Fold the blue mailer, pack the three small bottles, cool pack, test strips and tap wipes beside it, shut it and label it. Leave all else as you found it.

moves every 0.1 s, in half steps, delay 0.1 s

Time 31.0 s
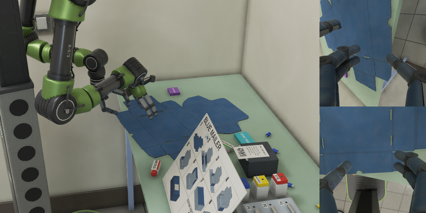C529 R486731654534593512547494412075t500453646i512545647m488545647e417678570 L460737672563577510424563485045t500532645i512470647m488470647e359676703

R533522518501502498500 L495508502501500498500
R566542538502506496500 L491514505
R595558557504508497500 L489520510502498496500
R604564561504508497500 L488522512502498496500
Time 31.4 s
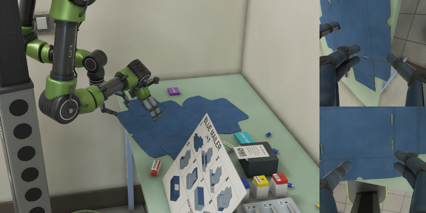C529 R494736659535593511545494411075t500453646i512545647m488545647e422680576 L459739673563577511425564485045t500532645i512470647m488470647e358676704

R602564560 L488522512501498494500
R594564554501506498500 L488522512
R580562547 L489522510501500494500
R564560537501504498500 L490522511503500495500
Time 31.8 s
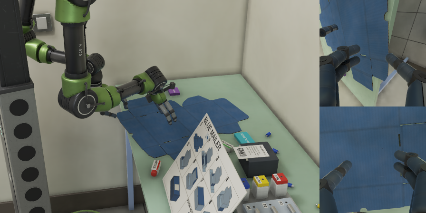C529 R510747668536593511542494409075t500453646i512545647m488545647e435682588 L457743675565575512427566485045t500532645i512470647m488470647e355675705

R542556524 L491522509
R523552513502500501500 L494522508503498495500
R509548504 L496522509
R500546500 L498524508503498495500
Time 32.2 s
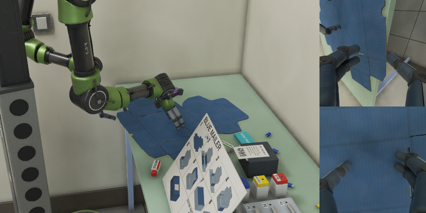C529 R515756672536593511541495409075t500453646i512545647m488545647e440682594 L456746676567573513429568485045t500532645i512470647m488470647e354674705

R498540499500500500500 L499524506
R496536498 L502526505503500495500
R492534503 L504526506
R490532511 L508528506500500496500
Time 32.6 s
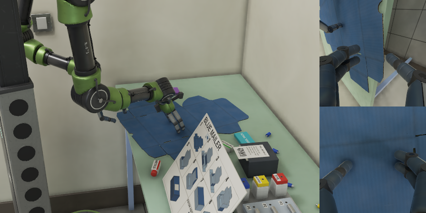C529 R515758672537592512541495409075t500455645i512545647m488548646e442682595 L456750677569571514431571486045t500532645i512470647m488470647e354674705

R484532524t500497501 L510528507501500498500
R480530533m500495501 L509528504501500498500
R477530533t500490501m500491501 L507522503
R478526532t500485501m500487501
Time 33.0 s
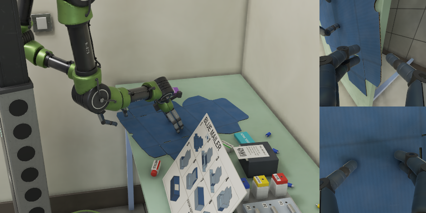C529 R514758676537592512541496409070t500463645i512546647m488555645e442682596 L457755678570570515432572487045t500532645i512470647m488470647e355675704

R483510521t500483501m500485502
R487496509t500483501m500484502
R492492503499502502500t500483501m500484502
Rm500488501
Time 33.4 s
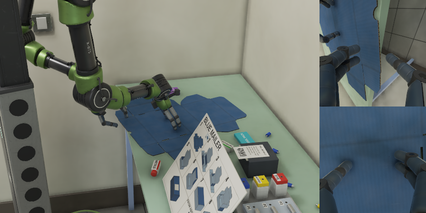C529 R512758679536593511541495409081t500447646i512546647m488545647e442682596 L458755678570570515432572486045t500532645i512470647m488470647e355675704

Rt500497500i500499500m500494500
Rt500514500i500492500m500495499
Rt500527498i500484498m500491498
Rt500531496i500481498m500487498
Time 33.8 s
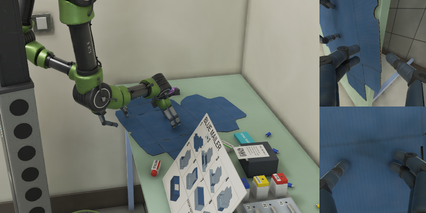C529 R512757679536593511541495409064t500456646i512538647m488536646e442682596 L458755679570570515432572486045t500532645i512470647m488470647e355675704

Rt500496499i500508500m500510500
Rt500486501i500514501
L499500497
R497498496
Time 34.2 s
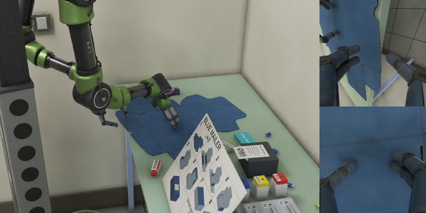C529 R512757679536593511541495409072t500455645i512544647m488543647e442682596 L458755678570570515432572486045t500532645i512470647m488470647e355675704

hold
hold
Rm500501500
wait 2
R507496486 L503514499499500497500t500498499i500502499m500502499
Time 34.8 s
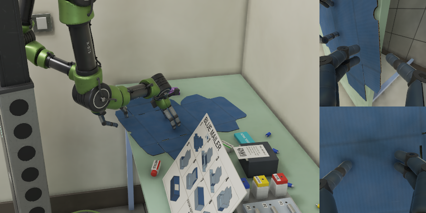C529 R512757679536593511541495409075t500453646i512546647m488546647e442682596 L458755678570570515432572486045t500532645i512470647m488470647e355675704

R513494473 L510526498500500496500t500494499i500506499m500506499
R514504471500498500500 L516532503501500494500t500498500i500502500m500502500
R510520480498498499500 L523526507t500492499i500507499m500507499
R503532490 L528516511503500495500t500498501i500502500m500502500
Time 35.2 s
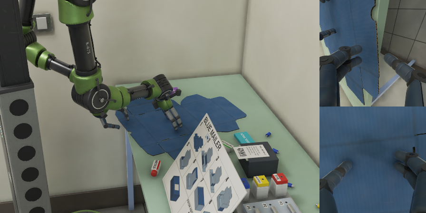C529 R513758675536593511541495409075t500453646i512546647m488546647e441682595 L460760679572568515433573486037t500528645i512474646m488474646e357676703

R500534496 L531508515t500494499i500505499m500505499
R500534496 L523502513t500488497i500510498m500510498
R500534496 L518494509499500502500t500501501i500499501m500499501
Rt500499501 L512486503497500505500i500497501m500497501
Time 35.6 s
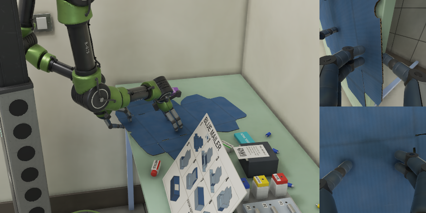C529 R514758676537592512541496409075t500454645i512546647m488547645e442682596 L463760681573567515434574487022t500520644i512481645m488481645e359677700

Rm500498502 L510476503498500508500t500503501i500498501m500498501
Rt500498501 L509468504497500512500t500500501i500500501m500500501
R500532496497500501500 L511460505498500514500t500499500i500503500m500503500
Rm500498503 L519452507496500518500t500493498i500503499m500503499
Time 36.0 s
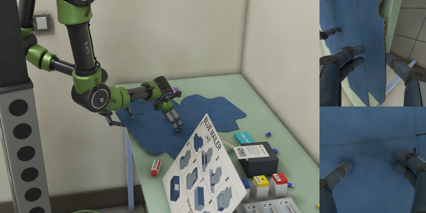C529 R514758676536592512541496409075t500454645i512546647m488547645e442682596 L464756681569571514431571486031t500527646i512478647m488478647e359677699

Rt500497501m500497503 L528446511498500519500t500485495i500508497m500508497
L539446516498500519500t500477491i500513495m500513495
R501534494 L549448523497500516500t500473488i500516494m500516494
L560456529498498514500t500480491
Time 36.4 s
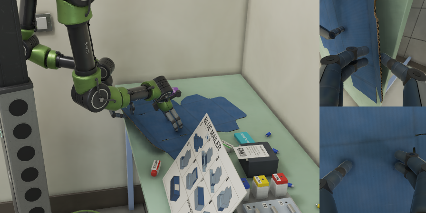C529 R514758676537592512541495409075t500454645i512546647m488547646e442682596 L468748683562577513424563485004t500512641i512491642m488491642e364679695

Rt500496501 L568464530497498510500t500486494i500508498m500508498
R500534496 L573476533499500506500t500511506i500489505m500487506
L575490534500500504500t500513507i500488505m500484507
Rm500497502 L574508535t500514506i500487504m500485505
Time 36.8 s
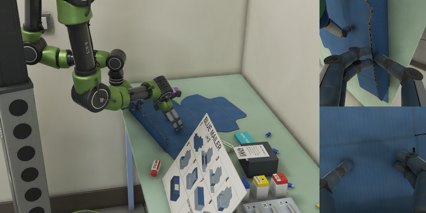C529 R514758675537592512541495409075t500453645i512546647m488546646e442682596 L477744687559580512421560484009t500514643i512487645m488490644e372681692

Rt500496501 L569526533t500504502i500498501m500497501
L560538529t500493498i500506499m500506499
L545544522t500490497i500509498m500508498
Rm500497503 L534544516500500500500t500489496m500507498
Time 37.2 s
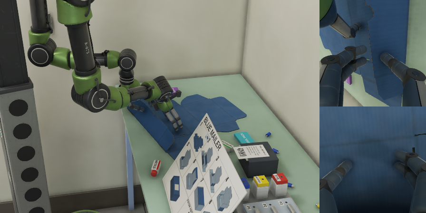C529 R514758675537592512541495409076t500453646i512546647m488546646e442682596 L487748692557581512420558484017t500519646i512484647m488485646e384682690

L527540513t500491497i500505498m500505498
L524532509i500504498m500504499
Rm500497502 L521522508t500497500m500502499
L511492501t500502501i500500499m500498500
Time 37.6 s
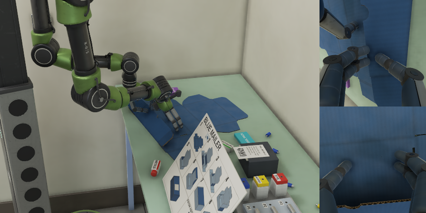C529 R514758676538592511540495409076t500453646i512546647m488546647e442682596 L488751693557582512420558484009t500513642i512486646m488488645e386682690

Rm500497501 L501464494t500506502i500496500m500494501
L485448484499498497500t500517503i500484501m500482502
L468446478497498496500t500508503i500492502m500491502
Rt500497500 L457462475497498496500t500514502i500488501m500487501
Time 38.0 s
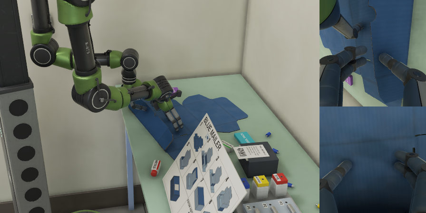C529 R514758676537592512540495409076t500452646i512546647m488546647e442682596 L486744691557581512421559483031t500525645i512477646m488477647e382682690

L458480477497496496500t500508501i500496500m500495500
Rt500498500 L465494481t500516500i500488500m500488500
L476504486499496497500t500523498i500483500m500483500
L486506491t500527498i500476500m500476500
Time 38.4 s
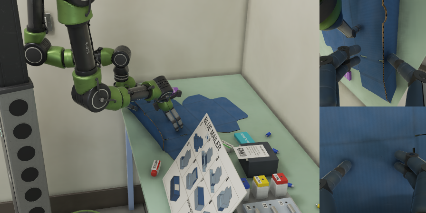C529 R514758676537592511540495409076t500452645i512546647m488546647e442682596 L480741687559580512422560481059t500542646i512465647m488465647e375681691

Rm500497501 Lt500515499i500481499m500481499
Lt500505500i500488499m500488499
Lt500498501
Li500498500
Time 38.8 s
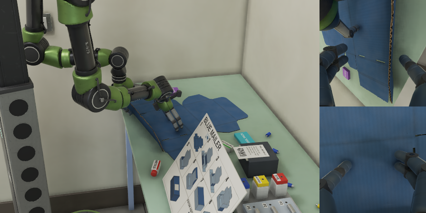C529 R514758676537592512541495409076t500453645i512546647m488547646e442682596 L479742687559580513423560480092t500556645i512447646m488446646e374681691

Rt500498501
hold
Rm500496502
L505502503
L507502503
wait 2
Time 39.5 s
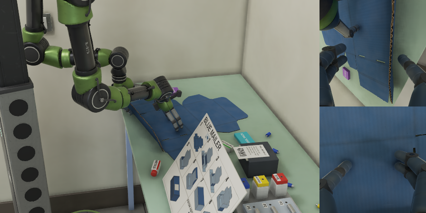C529 R514758676537592512541495409076t500453646i512546647m488547646e442682596 L479742687559580513423560480092t500555646i512446646m488446646e374681691

hold
Rm500495502 L504502495496500498500t500498500i500503500m500503500
L507502490493500497500t500490500i500512500m500511500
L515500496491498496500t500489500i500513500m500513500
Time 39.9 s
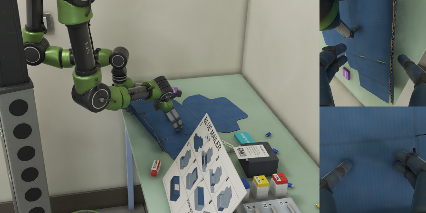C529 R514758676537592512541495409076t500453646i512546647m488547646e442682596 L479742687560579512423561480089t500554646i512448646m488447646e374681691

L526500506493498497500t500489500i500512500m500513500
L537506515495498496500t500489500i500512500m500512500
L543516521495500496500t500501500i500512500m500512500
L547530522498504495500i500512500m500512500
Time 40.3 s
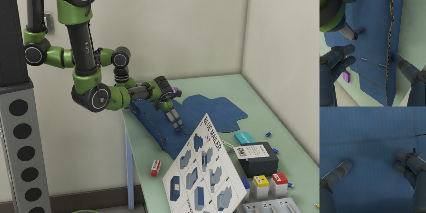C529 R514758676537592512541495409076t500453646i512546647m488547646e442682596 L484742688562578509425562476059t500541646i512465646m488465646e377682691

L549542523501506494500i500512500m500512500
L542546523502506487500t500502500i500512500m500512500
L535546519502506483500i500512500m500512500
Rt500499500m500494503 L524542516498504477500t500498500i500501500m500501500
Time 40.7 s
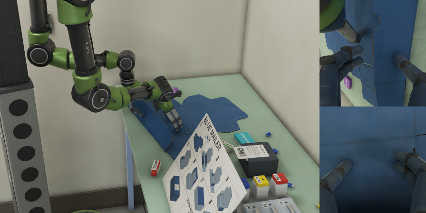C529 R514758676537592512541495409076t500452646i512546647m488546646e442682596 L490748690565575507427565479050t500546645i512479647m488479647e381682690

L520540514498502472500t500489500i500504499m500504499
L524542516499502471500t500479498i500511496m500511496
L527538513500502471500t500473495i500521492m500521492
L524528509501502474500t500476494i500521492m500521492
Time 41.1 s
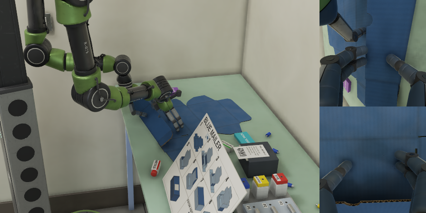C529 R515758676539591511541494409077t500454645i512546647m488551648e443682596 L490752692573568505434572478018t500525641i512490643m488490643e378682689

Rm500489500 L521514503501502479500t500482496i500516494m500516494
Rm500488500 L513508502t500490499i500508498m500508498
Rt500498501m500488500 Lt500494500m500504501
Rt500498501m500487500 Lt500494499
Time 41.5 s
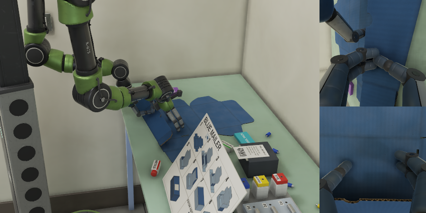C529 R515758676538592512541495409078t500453645i512546647m488550647e443682596 L492753692579562505440578479000t500509638i512502640m488501638e376681689

Rm500486500 Lt500495499i500503499m500503501
Lt500496499i500502499m500501501
Rm500485500 Lt500498501i500501500m500500502
Rm500484500 L499502502497504507500t500494499i500511497m500510499
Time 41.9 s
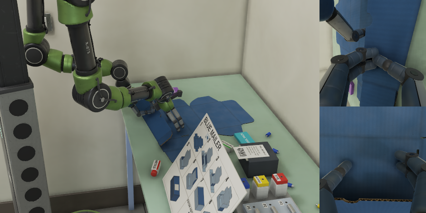C529 R515758676538592512541495409078t500453645i512546647m488550647e443682596 L492753692579561505441578480000t500508638i512501641m488501639e376681689

L486486506492512521500t500493498i500513496m500511498
Rm500483500 L481476513486516533500t500492496i500514495m500513497
Rm500482499 L481470522484518543500t500489495m500513495
L493474528484518548500t500488494i500511494
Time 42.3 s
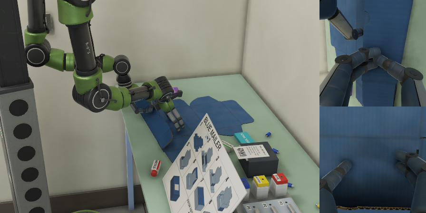C529 R515758676538592512541495409078t500452645i512546647m488549646e442682596 L489750693570572496429568480000t500510640i512505642m488505641e379682689

R501502503500500500500m500482500 L505506498503496493500t500487494
Rm500482500
hold
R499502502
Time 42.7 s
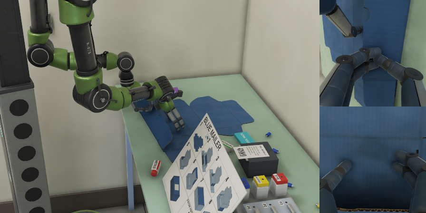C529 R516758676538592512541495409073t500452646i512546647m488537646e442682596 L490750694571571498430569480000t500510640i512505642m488506641e378682689

Rm500494500 L499502497500500496500
Rt500501500m500499500 Lt500509505i500491504m500490505
Rm500503501 Lt500506505
Rm500505501 Lt500504504i500492504m500491505
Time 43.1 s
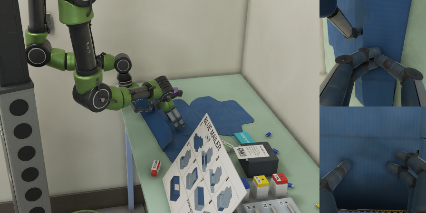C529 R516758676538592512541495409070t500452646i512546647m488533646e442682596 L490750693572569498432570480000t500514644i512500644m488503643e377682689

R496508498m500508501 L500498504498504508500t500499502
R490522493498500504500m500509501 L501490521490514535500t500497501
R483532490m500511500 L506482534483524558500t500496500
R484534488t500500499m500512500 L515488534482524565500t500495500
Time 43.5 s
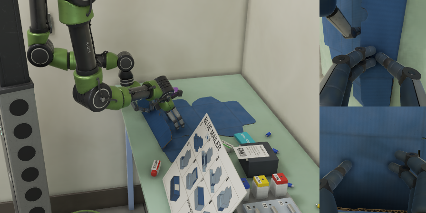C529 R515758676538592512541495409071t500453646i512546647m488536646e443682596 L490750695562578492422560482000t500513646i512496646m488499645e385682689

R485534486497500505500m500514501 L519500525485520555500t500495500
Rm500514501 L522510515492514540500t500495500
Rm500516502 L518516509496510527500t500497498i500502499m500499500
Rm500518502 L514520507498506519500t500487493i500510495m500506497
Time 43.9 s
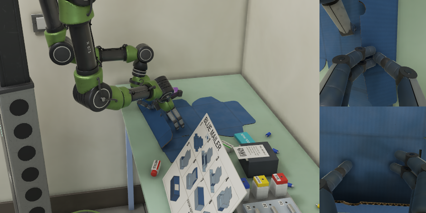C529 R515758677538592512541495409071t500454645i512546647m488538645e443682596 L492750698539590481408537487000t500509646i512496646m488501644e403681693

Rt500498501m500519502 L513524506500504513500t500478487i500517491m500512494
Rm500520502 L511528505499504511500t500475485i500518490m500514493
Rm500521501 L509528504500502509500t500477486
Rm500522501 L509524504499502506500
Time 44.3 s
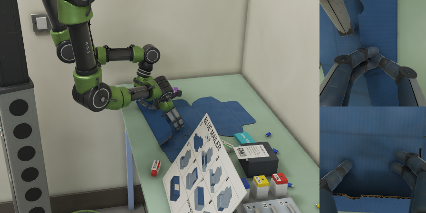C529 R515758676538592512541495409073t500454645i512546647m488541646e443682596 L493752698532592480405531489000t500505643i512502644m488504641e409680694

Rm500522500 Lt500479488
Rt500498501m500520500 L509522504m500511495
Rm500520500
hold
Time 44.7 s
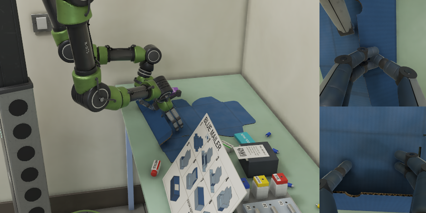C529 R514758676538592512541495409079t500453646i512546647m488552647e442682596 L493752698531593480405529490000t500504642i512501644m488504641e410680695

Rm500512499
Rm500508499
Rm500507499
Rm500503500 L505508503502496496500
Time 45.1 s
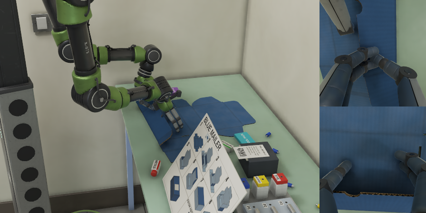C529 R514758676538592513541496409081t500453646i512546647m488555646e442682596 L493752698531593480405529490000t500504642i512501644m488504641e410680695

Rm500502500 L497490501506492487500
Rt500499500m500500501 L500476500510488480500t500484491i500510494m500507497
Rm500498501 L504464500514484476500t500493497i500502498m500499501
Rm500496501 L502458496519480478500t500510502i500485502m500482504
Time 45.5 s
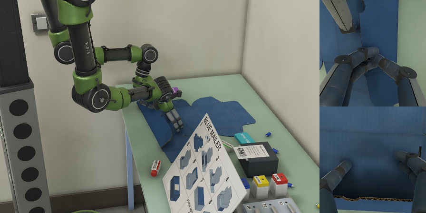C529 R514758676537592513541496409081t500452645i512546647m488555646e442682595 L493749699540591486408538486000t500505643i512500644m488503642e403681693

Rm500495501 L491462491520476485500t500515503i500484503m500479505
Rm500493501 L473474487519476493500t500512502i500485502m500482504
Rm500491502 L459490485516478503500t500508501m500488502
R493524492t500501501m500490502 L450510485515480510500t500504500i500494500m500494500
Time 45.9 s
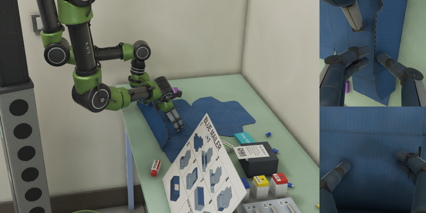C529 R514758676537592513541496409082t500451645i512546647m488554646e442682596 L490744697545589501413544479016t500518645i512485647m488484647e394682691

R493514492m500489502 L446526483513484515500t500501500i500502500m500502500
R493502492m500487502 L453528486509488513500i500505500m500504500
R492490494t500503501m500486502 L467520491506492510500t500501500i500505500
R494482495m500486501 L478510494t500501500i500505500m500505500
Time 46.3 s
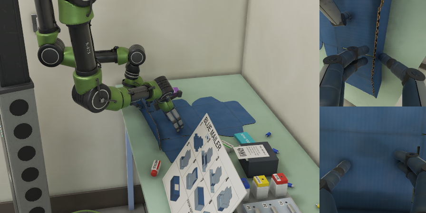C529 R514758675536593511541495409079t500451646i512546647m488548647e441682595 L482748695539592510412540475016t500519645i512487647m488486646e390683690

R495478497500500500500t500503500 Li500505500m500505500
R497480501t500500499m500500499 L491500496i500505500m500505500
R495490502m500505499 Li500505500m500505500
R496494505m500506499 L495500496500498500500i500505500m500505500
